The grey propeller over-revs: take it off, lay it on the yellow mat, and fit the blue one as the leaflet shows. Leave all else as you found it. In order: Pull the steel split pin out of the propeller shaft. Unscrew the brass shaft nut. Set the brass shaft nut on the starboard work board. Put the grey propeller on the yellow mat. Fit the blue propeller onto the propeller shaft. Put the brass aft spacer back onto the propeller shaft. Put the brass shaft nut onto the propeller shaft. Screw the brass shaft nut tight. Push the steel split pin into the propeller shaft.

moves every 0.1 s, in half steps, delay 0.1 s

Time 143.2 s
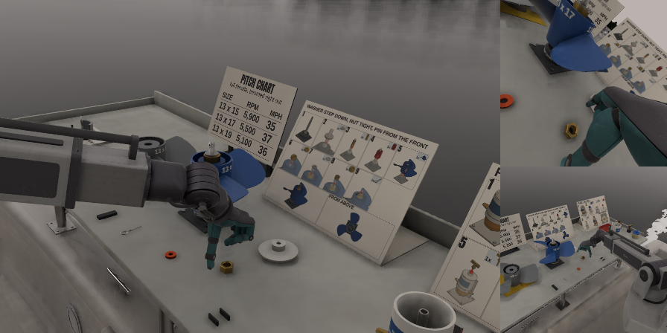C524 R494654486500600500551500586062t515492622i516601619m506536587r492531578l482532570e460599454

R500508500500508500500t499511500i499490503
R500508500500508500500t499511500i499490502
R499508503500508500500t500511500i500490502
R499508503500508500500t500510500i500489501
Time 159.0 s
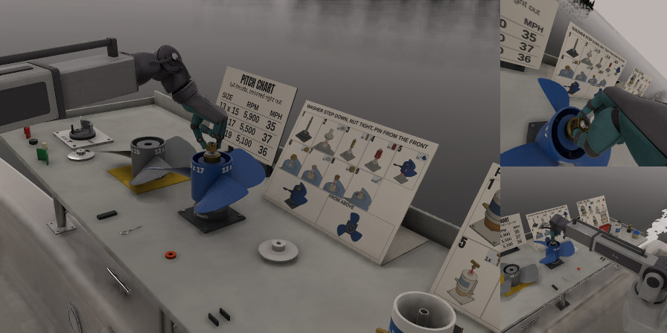C524 R481617546499600501600501491001t516531620i522564623m507532575r492528569l483530559e437567525

R498498494497612499500t503519492i498474491m500500498r500500496l500501499
R497498497496612501500
R499498496496604501500t501515495i496479493m500501499r500500498
R499498498498562501500t501505499i494492498m500500501r500500501
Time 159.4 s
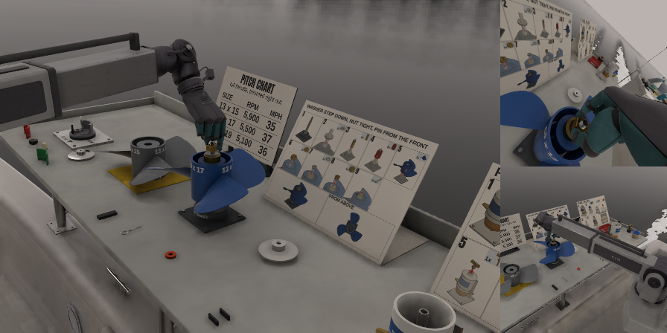C524 R481616546501600501561500421001t519531621i527562623m507531572r492528566l483531557e446567545

R497498497499512503500t501500500i497502500
R495498497499456503500i501502500
R497500499498412501500t499500499
R497500499500392500500i500501500
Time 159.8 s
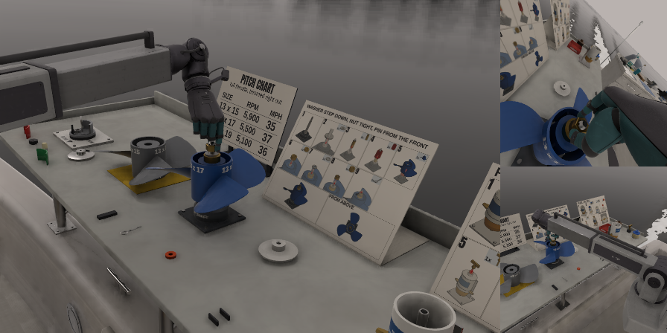C524 R481616546500600500549500413005t521528621i523566623m507531573r492528567l483531557e449567548

R498500501500388500500t498498499i501502500
R500500500500388500500t498498500i501502500
R500500500502386499500t499498500i500501500
R498498501504388499500
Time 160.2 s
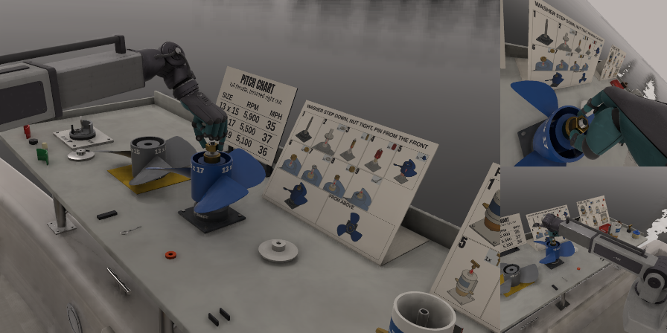C524 R481617545499600499597501474009t520527620i523570623m507531573r492528567l483531557e438568530

R500498500504386499500
R503498501502388499500
R504498501504390499500i500499500
R504498499504388499500i500498500
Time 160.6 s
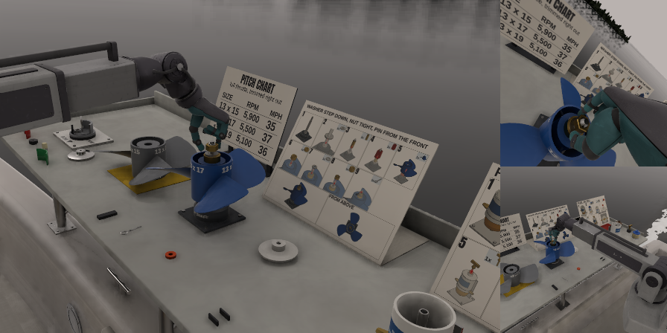C524 R480617546499600498585502553010t519526621i523570623m507531573r492528567l483531557e442568511

R504498499504388499500
R504496501504388501500
R505496503503388501500t500499501i499501500m500500502r500500502l500500502
R503498503503388501500t498498501i496502500m500502507r500500503l500499505
